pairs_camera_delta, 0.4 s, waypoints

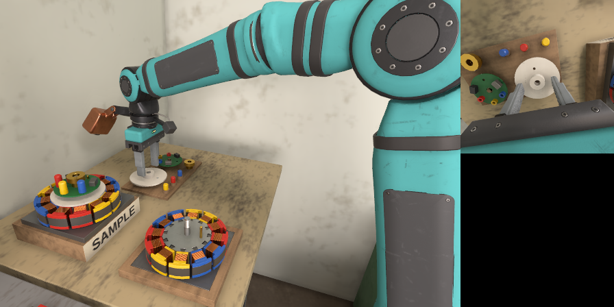R -226 36 737, -6 91 41, -30 38 -88, 56. Base. Camera 408, 6 -91 -42

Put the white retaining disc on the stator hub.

position x=-2 y=+16 z=+8 | base forward=+0 left=+0 turn_left=+0.0
